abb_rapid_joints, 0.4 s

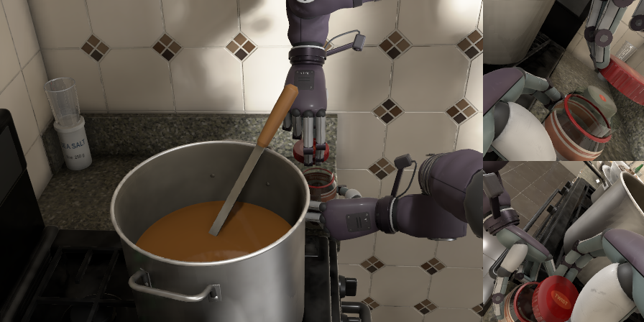R joints 1 22 2 82 16 75 -92, 568 -222 1077, 0 -1 -100, 3 100 -1, 56, tips 15 5 140, 24 75 141, 6 77 141, -9 36 58, -23 36 52. L joints -9 58 41 116 30 -70 18, 562 -219 972, 47 -81 -35, -87 -50 0, 63, tips 15 -3 140, 23 -80 141, 6 -82 140, -9 -36 58, -23 -36 52. Torso joints 521. Camera 581 674 1668, 11 -82 -57, -99 -10 -5
T_ROB_R: MoveAbsJ [0.9,22.4,2.5,82.2,16.1,74.6,-91.6], vmax, fine, tool0;
T_ROB_R: g_MoveTo 56.0;
T_ROB_R: Set_thumb [15.2,5.1,139.9];
T_ROB_R: Set_index [23.6,75.0,140.9];
T_ROB_R: Set_middle [6.4,77.2,140.8];
T_ROB_R: Set_ring [-8.9,36.0,57.9];
T_ROB_R: Set_little [-22.8,35.9,52.1];
T_ROB_L: MoveAbsJ [-9.4,57.7,41.0,116.0,29.8,-69.5,18.4], vmax, fine, tool0;
T_ROB_L: g_MoveTo 62.8;
T_ROB_L: Set_thumb [15.0,-3.4,140.1];
T_ROB_L: Set_index [23.2,-80.2,140.5];
T_ROB_L: Set_middle [6.2,-82.2,140.1];
T_ROB_L: Set_ring [-8.9,-36.3,57.8];
T_ROB_L: Set_little [-22.8,-36.0,52.3];
Set_torso [520.7];

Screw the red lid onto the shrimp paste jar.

T_ROB_R: MoveAbsJ [2.5,31.7,8.5,69.8,9.6,95.3,-111.5], vmax, fine, tool0;
T_ROB_R: g_MoveTo 41.1;
T_ROB_R: Set_thumb [15.4,19.9,138.8];
T_ROB_R: Set_index [22.7,68.8,139.8];
T_ROB_R: Set_middle [6.3,67.9,138.7];
T_ROB_R: Set_ring [-8.8,35.3,58.1];
T_ROB_R: Set_little [-22.7,35.7,52.3];
T_ROB_L: MoveAbsJ [-9.4,57.6,41.0,116.1,29.8,-69.7,18.5], vmax, fine, tool0;
T_ROB_L: g_MoveTo 48.3;
T_ROB_L: Set_thumb [17.0,-43.9,132.7];
T_ROB_L: Set_index [21.4,-58.5,135.9];
T_ROB_L: Set_middle [5.6,-60.4,134.5];
T_ROB_L: Set_little [-22.8,-36.1,52.2];
